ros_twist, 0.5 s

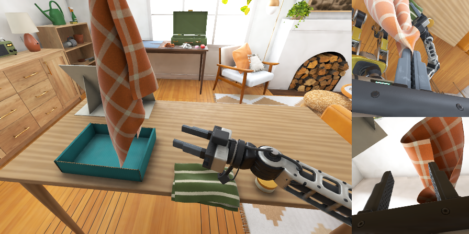R 433 22 206, 29 96 5, -96 29 1, 53. L 409 144 571, 4 -38 -93, 36 -86 36, 2. Base. Head 6 36. Camera 127 9 488, 81 8 -58, 10 -100 0

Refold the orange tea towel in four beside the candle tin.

right_twist: {linear: {x: -0.044, y: 0.080, z: -0.001}, angular: {x: -0.07, y: 0.03, z: -0.47}}
right_gripper: {position: 0.049}
left_twist: {linear: {x: 0.000, y: 0.000, z: 0.000}, angular: {x: 0.00, y: 0.00, z: 0.00}}
left_gripper: {position: 0.000}
cmd_vel: {linear: {x: 0.000, y: 0.000}, angular: {z: 0.000}}
head: {pan: 0.00, tilt: 0.00}
